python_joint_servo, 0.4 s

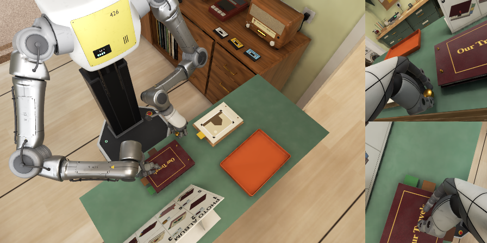R joints 35 43 -53 98 -124 79 -19, 514 -113 56, 24 67 -70, -23 -67 -71, 11, tips 15 31 134, 16 70 135, 7 47 80, -11 44 72. L joints 18 26 -73 117 -13 -101 95, 426 81 37, 0 0 -100, -94 -34 0, 13, tips 16 -35 134, 26 -64 135, 7 -64 135, -11 -47 60. Torso joints 847. Base. Camera 851 -246 1108, -38 32 -87, 63 78 1
right.servo_j([0.611, 0.744, -0.917, 1.716, -2.172, 1.371, -0.324])
right.gripper.move(0.011)
right.move_thumb(0.015, 0.031, 0.134)
right.move_index(0.016, 0.070, 0.135)
right.move_middle(0.007, 0.047, 0.080)
right.move_ring(-0.011, 0.044, 0.072)
left.servo_j([0.311, 0.450, -1.272, 2.040, -0.230, -1.769, 1.666])
left.gripper.move(0.013)
left.move_thumb(0.016, -0.035, 0.134)
left.move_index(0.026, -0.064, 0.135)
left.move_middle(0.007, -0.064, 0.135)
left.move_ring(-0.011, -0.047, 0.060)
torso.move(0.847)
base.move(0.000, 0.000, 0.000)

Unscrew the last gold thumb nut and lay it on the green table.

right.servo_j([0.607, 0.738, -0.921, 1.703, -2.173, 1.365, -0.330])
right.gripper.move(0.023)
right.move_thumb(0.016, 0.031, 0.134)
right.move_index(0.013, 0.096, 0.136)
left.servo_j([0.289, 0.454, -1.288, 1.999, -0.248, -1.722, 1.688])
left.gripper.move(0.000)
left.move_thumb(0.013, -0.041, 0.132)
left.move_index(0.025, -0.059, 0.134)
left.move_middle(0.007, -0.062, 0.134)
left.move_ring(-0.011, -0.046, 0.060)
torso.move(0.846)
